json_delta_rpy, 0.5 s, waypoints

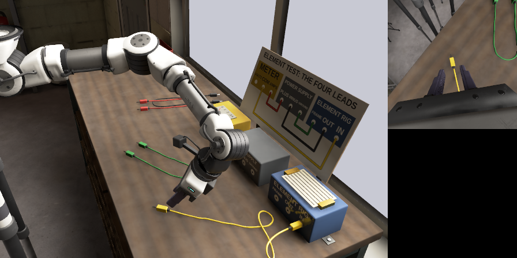R 510 -409 64, -37 43 -82, 76 65 0, 36. Base. Camera 221 -979 671, 43 72 -54, 85 -52 0

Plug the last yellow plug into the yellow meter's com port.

{"arm": {"position": {"x": -22.1, "y": 25.2, "z": -45.4}, "rotation": {"roll": 0.0, "pitch": 0.2, "yaw": 1.7}}, "base": {"forward": 0.1, "left": 0.0, "turn_left": 0.0}}
